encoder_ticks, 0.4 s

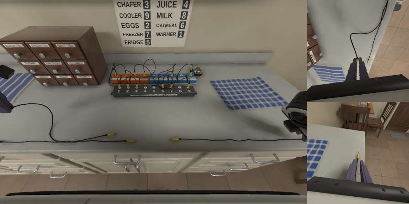R joints 97 90 -113 125 45 -104 -54, 316 -579 49, 0 -70 -71, -100 1 0, 17. L joints 112 85 -100 112 74 -106 -51, 381 528 139, 6 38 -92, -95 -26 -16, 9. Torso joints 400. Base. Head 0 50. Camera 147 0 450, 64 0 -77, 0 -100 0
3153,3072,758,3466,2557,865,1434,17,3319,3012,907,3320,2888,838,1470,9,400,0,0,2048,2047,2617

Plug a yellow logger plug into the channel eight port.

3153,3072,758,3466,2557,866,1434,17,3381,2897,871,3328,3034,888,1680,0,400,0,0,2048,2047,2617
